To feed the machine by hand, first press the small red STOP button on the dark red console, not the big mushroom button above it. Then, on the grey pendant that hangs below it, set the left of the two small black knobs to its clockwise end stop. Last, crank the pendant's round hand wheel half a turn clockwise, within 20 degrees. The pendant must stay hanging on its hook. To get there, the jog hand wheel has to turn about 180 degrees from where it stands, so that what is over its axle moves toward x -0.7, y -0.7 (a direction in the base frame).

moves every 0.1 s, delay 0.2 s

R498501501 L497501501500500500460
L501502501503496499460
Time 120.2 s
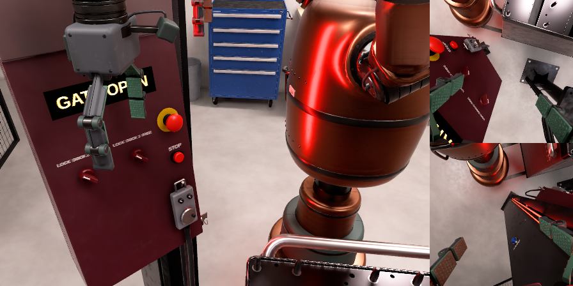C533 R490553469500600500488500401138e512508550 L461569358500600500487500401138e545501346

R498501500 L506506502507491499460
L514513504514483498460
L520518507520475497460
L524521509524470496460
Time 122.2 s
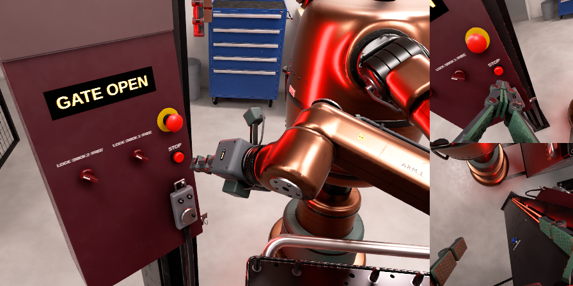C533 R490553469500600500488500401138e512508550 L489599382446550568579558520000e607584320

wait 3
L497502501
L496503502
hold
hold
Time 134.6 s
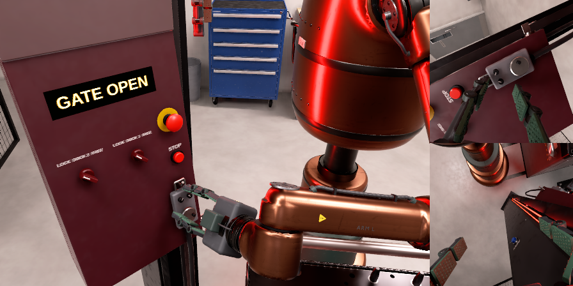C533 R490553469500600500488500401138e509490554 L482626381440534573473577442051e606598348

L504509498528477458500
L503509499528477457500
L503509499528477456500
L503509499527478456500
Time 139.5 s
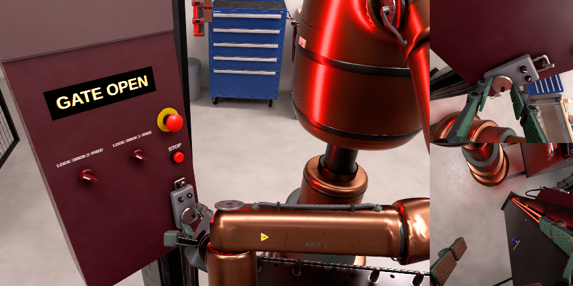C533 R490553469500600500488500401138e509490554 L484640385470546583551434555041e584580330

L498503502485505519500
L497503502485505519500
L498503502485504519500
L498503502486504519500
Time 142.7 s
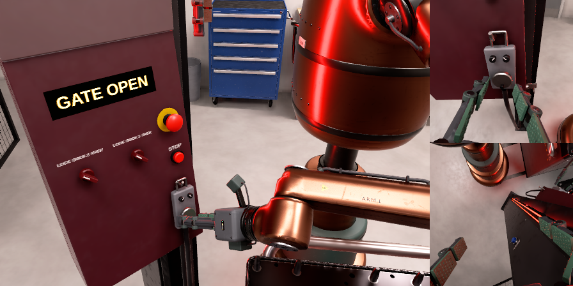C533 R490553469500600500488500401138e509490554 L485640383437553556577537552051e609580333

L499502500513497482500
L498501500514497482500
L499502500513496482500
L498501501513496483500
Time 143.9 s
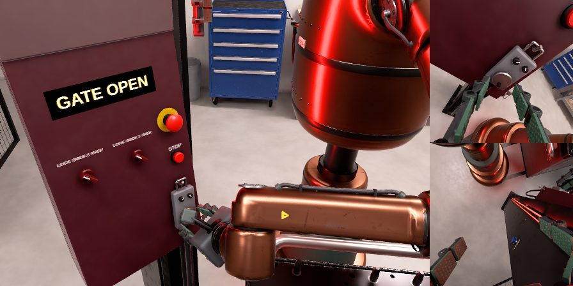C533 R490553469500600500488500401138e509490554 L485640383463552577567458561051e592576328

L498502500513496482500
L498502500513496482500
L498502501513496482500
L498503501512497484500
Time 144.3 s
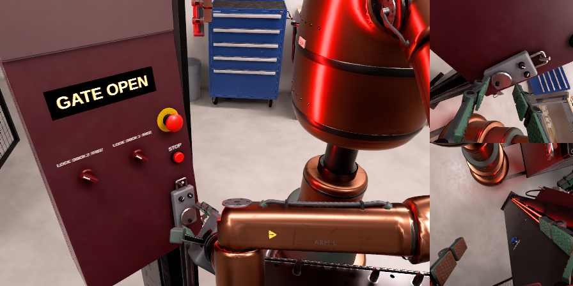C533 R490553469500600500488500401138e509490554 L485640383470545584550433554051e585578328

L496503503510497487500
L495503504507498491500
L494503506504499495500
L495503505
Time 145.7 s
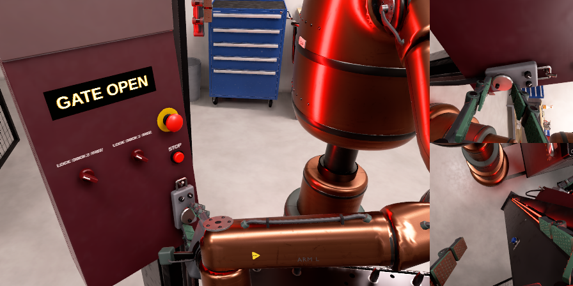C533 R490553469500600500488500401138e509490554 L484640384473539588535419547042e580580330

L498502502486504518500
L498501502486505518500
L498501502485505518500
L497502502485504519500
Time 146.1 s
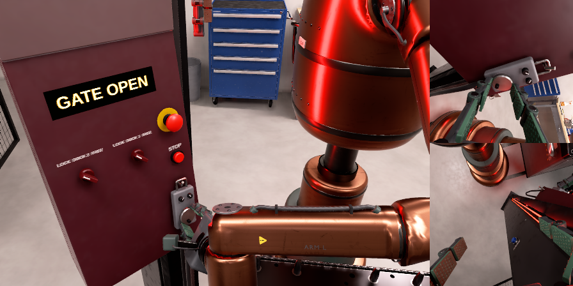C533 R490553469500600500488500401138e509490554 L484640384469546583550434556041e585578328

L498502502486504519500
L498502502486504519500
L498501502486504518500
L498501502485504519500
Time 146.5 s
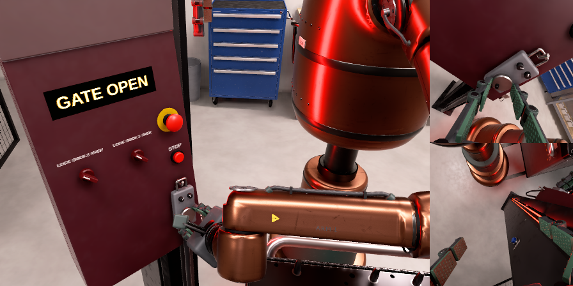C533 R490553469500600500488500401138e509490553 L484640384463552577564454562041e589577328

L498501502485504519500
L498502502485505519500
L498502502486505518500
L498502502486504518500
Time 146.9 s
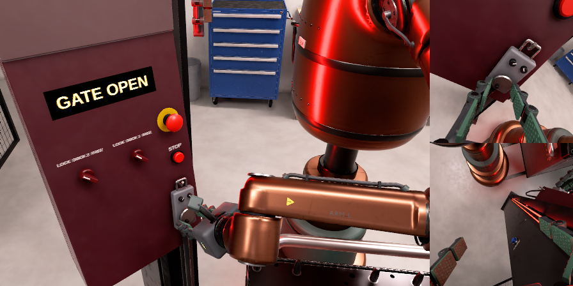C533 R490553469500600500488500401138e509490553 L484640384454556568575484564041e596575327

L498502503486504519500
L498502503485504519500
L498502502485504519500
L499502503485504519500
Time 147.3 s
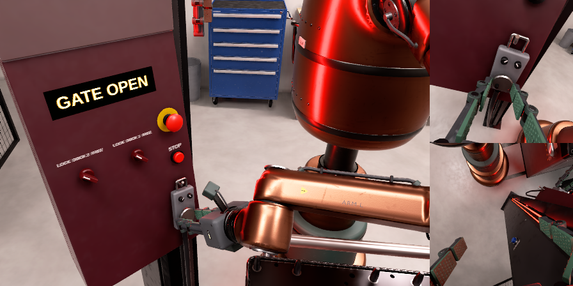C533 R490553469500600500488500401138e509490553 L484640385445556562579512560041e601576329

L499502503485504519500
L498502503486504518500
L498502502488504515500
L498502502490503512500
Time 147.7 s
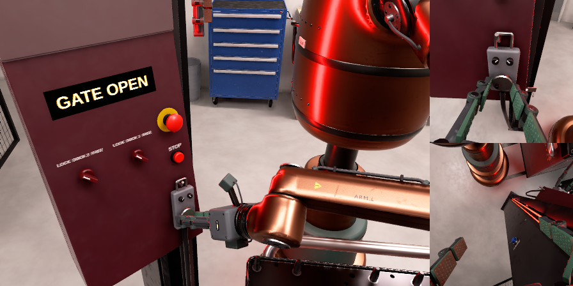C533 R490553469500600500488500401138e509490554 L484640385435553555576539552041e608579332

L498502502493502508500
hold
hold
hold
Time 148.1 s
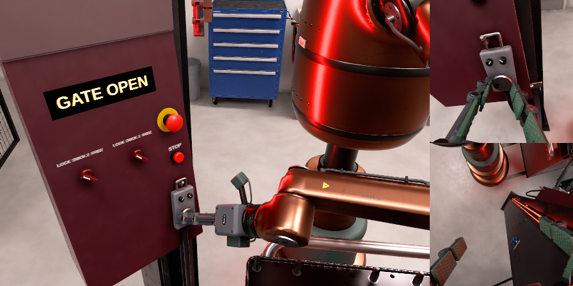C533 R490553469500600500488500401138e509490554 L484640385430550551572554544041e610581334

hold
L498501502500500500510
hold
hold
hold
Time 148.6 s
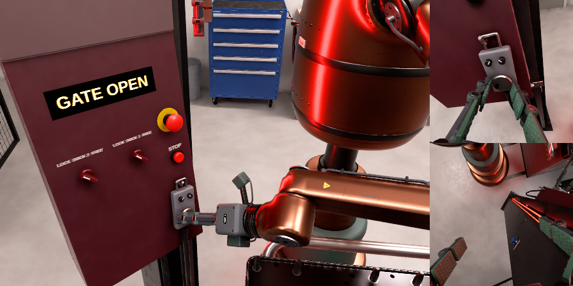C533 R490553469500600500488500401138e509490554 L484640385430550551571555544043e610581334

hold
hold
L499502501
L501501499
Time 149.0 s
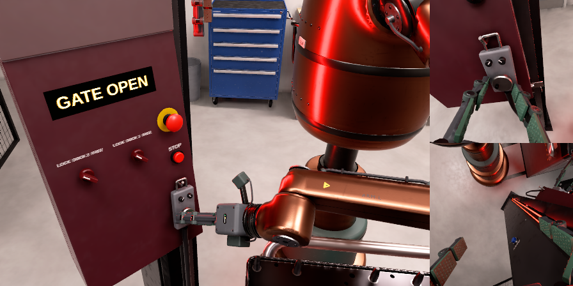C533 R490553469500600500488500401138e509490554 L484640385430550551571555544051e610581334

L504500495
L507499490
L511495485
L514489482
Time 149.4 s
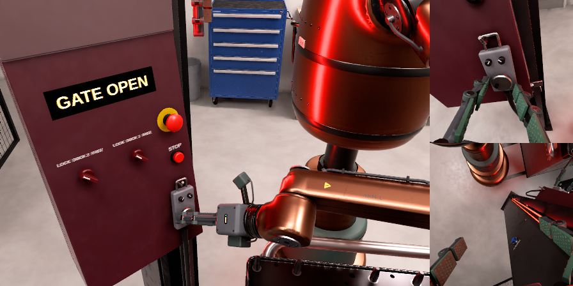C533 R490553469500600500488500401138e509490554 L485640384430550551571555544051e611579333

L514481481
L513476483
L512472484
L512471485
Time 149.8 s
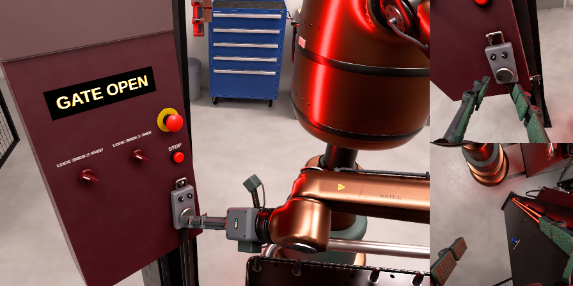C533 R490553469500600500488500401138e509490554 L489636378430550551571555544051e614570329

L510474487
L508479490
L505487494
L501494498
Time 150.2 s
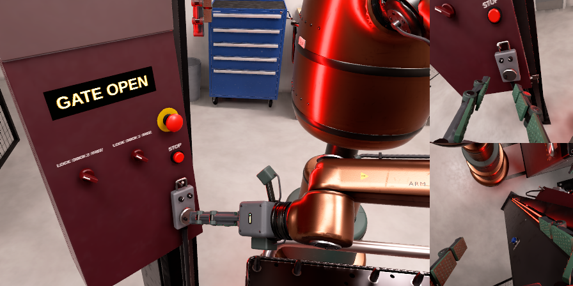C533 R490553469500600500488500401138e509490554 L495625371430550551571555544051e618555323

hold
L498501502
hold
hold
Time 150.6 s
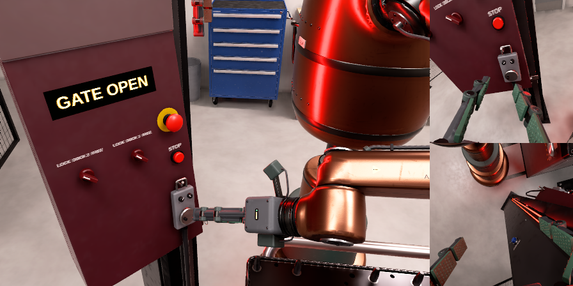C533 R490553469500600500488500401138e509490554 L496622369430550551571555543051e619553323

hold
hold
hold
hold
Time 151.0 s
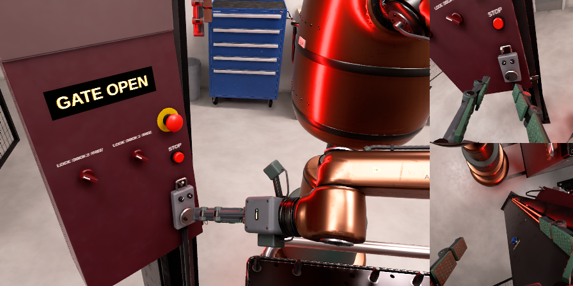C533 R490553469500600500488500401138e509490553 L496622369430550551571555544051e620553323

hold
hold
hold
hold
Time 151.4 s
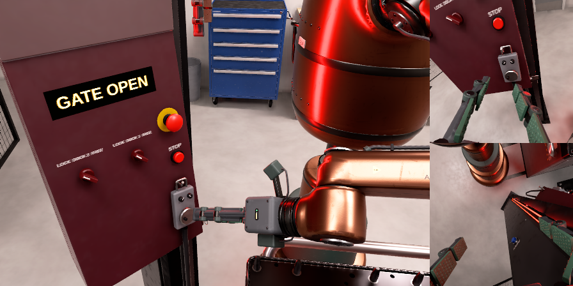C533 R490553469500600500488500401138e509490553 L496622369430550551571555544051e620553323

done
